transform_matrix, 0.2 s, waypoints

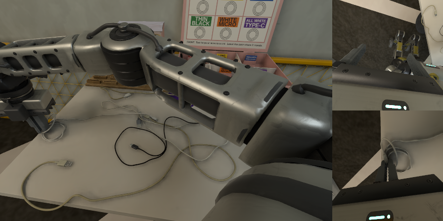R 568 23 19, 6 3 -100, -53 -84 -6, 6. L 233 330 412, 0 0 -100, 0 -100 0, 110. Base. Head -40 42. Camera 104 -54 363, 57 -48 -67, -64 -77 0
right matrix: 0.843 -0.534 0.059 0.568 -0.536 -0.843 0.035 0.023 0.031 -0.061 -0.998 0.019; gripper: 0.006
left matrix: 1.000 0.002 0.003 0.233 0.002 -1.000 -0.002 0.330 0.003 0.002 -1.000 0.412; gripper: 0.110
base: 0.000 0.000 0.000
head: -0.696 0.733

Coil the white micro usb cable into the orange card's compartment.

right matrix: 0.999 -0.051 0.001 0.540 -0.051 -0.999 0.008 0.019 0.000 -0.008 -1.000 0.020; gripper: 0.001
left matrix: 1.000 0.001 0.002 0.234 0.001 -1.000 -0.002 0.330 0.002 0.002 -1.000 0.412
